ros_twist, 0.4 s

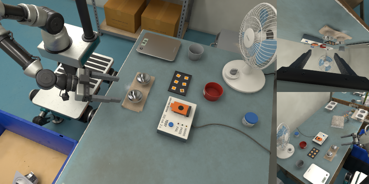R 255 480 145, -44 81 -39, -88 -48 1, 96. Camera 702 757 890, -52 -21 -83, -37 93 -1

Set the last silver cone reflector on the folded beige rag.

twist: {linear: {x: 0.001, y: -0.001, z: 0.000}, angular: {x: 0.00, y: 0.00, z: 0.00}}
gripper: {position: 0.096}
